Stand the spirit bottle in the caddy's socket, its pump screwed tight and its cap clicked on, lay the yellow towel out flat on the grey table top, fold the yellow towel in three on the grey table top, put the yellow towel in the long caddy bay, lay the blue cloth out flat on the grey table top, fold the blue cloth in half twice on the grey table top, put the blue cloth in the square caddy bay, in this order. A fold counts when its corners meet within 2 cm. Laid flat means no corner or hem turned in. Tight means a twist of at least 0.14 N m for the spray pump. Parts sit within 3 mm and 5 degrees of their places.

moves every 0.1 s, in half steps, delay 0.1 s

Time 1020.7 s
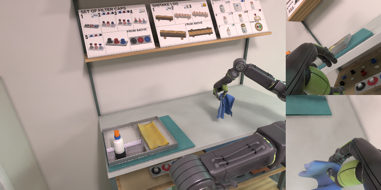C524 R610626503511599492416514553000t515542623i523555625m506555624r490543556l478542551e687611471 L539672411473571565528570434052t515487624i523420625m506419625r490460566l479461560e524595335

hold
hold
hold
hold
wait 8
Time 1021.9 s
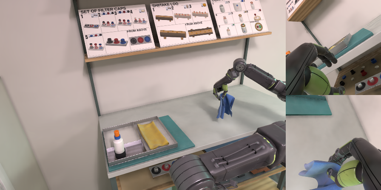C524 R610626503511599492416514553000t515542623i523555625m506555624r490543556l478542551e687611471 L539672411473571565528570434052t515487624i523420625m506419625r490460566l479461560e524595335

hold
hold
hold
hold
hold
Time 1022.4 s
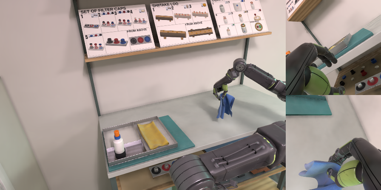C524 R610626503511599492416514553000t515542623i523555625m506555624r490543556l478542551e687611471 L539672411473571565528570434052t515487624i523420625m506419625r490460566l479461560e524595335

hold
hold
hold
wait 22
R501498499499498496500
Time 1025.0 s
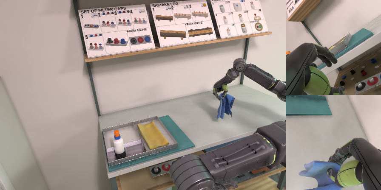C524 R610626503511599492416514553000t515542623i523555625m506555624r490543556l478542551e687611471 L539672411473571565528570434052t515487624i523420625m506419625r490460566l479461560e524595335

R501498499499496493500
R500500500496494490500
R501502501495494489500
R501502501493494487500
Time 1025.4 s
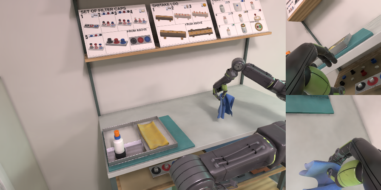C524 R610626503516598491416519550000t515542623i523555625m506555624r490543556l478542551e685609470 L539672411472571565528570434052t515487624i523420625m506419625r490460566l479461560e524595335

R500502500492494486500e479468498
R500504500493494484500
R501502501495494486500e475468497
R500502500493492484500
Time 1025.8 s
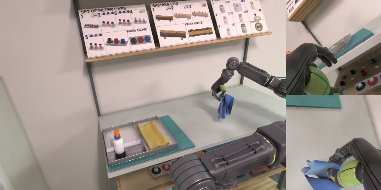C524 R610627504527595486416531545000t515542623i523555625m506555624r490543556l478542551e680603470 L539672411472571565528570434052t515487624i523420625m506419625r490460566l479461560e524595335

R500502500493492484500
R500504500493492484500
R501504501495494486500e466468488
R500502500493494487500
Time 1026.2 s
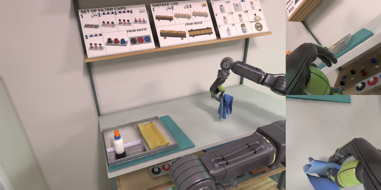C524 R610628504539590483418543538000t515542623i523555625m506555624r490543556l478542551e673597468 L539672411472571565528570434052t515487624i523420625m506419625r490460566l479461560e524595335

R500502500495494489500
R501504499496496490500
R504500499499496493500
R504498499499498496500
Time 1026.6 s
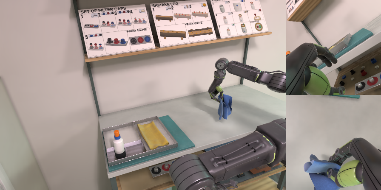C524 R610629504548586481421552533000t515542623i523555625m506554624r490543556l478542551e666592465 L539672411473571565528570434052t515487624i523420625m506419625r490460566l479461560e524595335

R504498499
hold
hold
hold
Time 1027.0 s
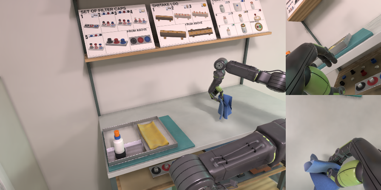C524 R610629504550584481422554532000t515542623i523555625m506554624r490543556l478542551e664590464 L539672411473571565528570434052t515487624i523420625m506419625r490460566l479461560e524595335

hold
hold
hold
hold
hold
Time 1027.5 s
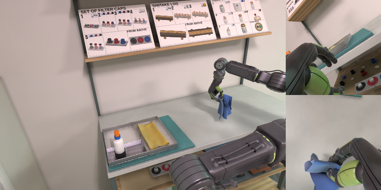C524 R610629504550584481422554532000t515542623i523555625m506554624r490543556l478542551e664590464 L539672411473571565528570434052t515487624i523420625m506419625r490460566l479461560e524595335

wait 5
Rt502515494
hold
hold
hold
hold
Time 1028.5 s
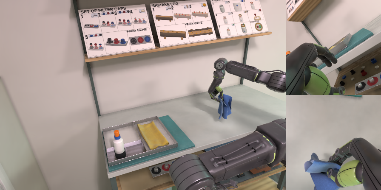C524 R610629504550584481422554532000t515542623i523555625m506555624r490543556l478542551e664590464 L539672411473571565528570434052t515487624i523420625m506419625r490460566l479461560e524595335

hold
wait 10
R504496490501500504500
R507496479501502507500
R513496471503504509500e551528523
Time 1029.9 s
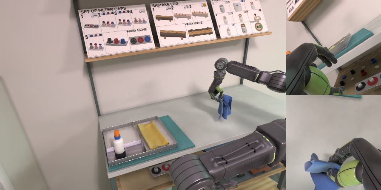C524 R610629503548585481421552532000t515542623i523555625m506555624r490543556l478542551e666591465 L539672411473571565528570434052t515487624i523420625m506419625r490460566l479461560e524595335

R516496462504504510500e560522525
R518498452504504513500e565522524
R516494448505506514500e566512519
R518500449504506513500e562510515
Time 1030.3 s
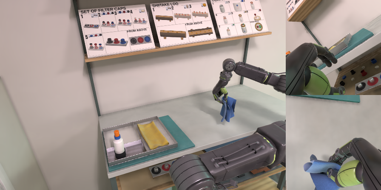C524 R613629495540590483418544536000t515542623i523555625m506555624r490543556l478542551e679597470 L539672411472571565527570434052t515487624i523420625m506419625r490460566l479461560e524595335

R518498449503506514500
R518498449504504513500
R519496451505504514500
R519500451504506513500
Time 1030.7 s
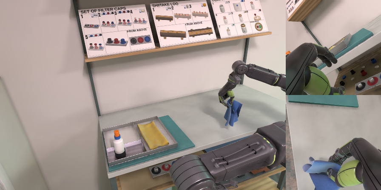C524 R616629484531594486415534541000t515542623i523555625m506555624r490543556l478542551e691601473 L539672411473571565528570434052t515487624i523420625m506419625r490460566l479461560e524595335

R521500449505506511500
R518500449505506511500
R518502449505506511500e530510499
R519502451505504511500
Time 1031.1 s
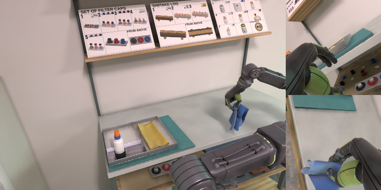C524 R619630473521597489415524546000t515542623i523555625m506555624r490543556l478542551e700605473 L539672411473571565528570434052t515487624i523420625m506419625r490460566l479461560e524595335

R519504451504504510500
R518506452504506510500
R519506451505506511500
R521510449505506511500
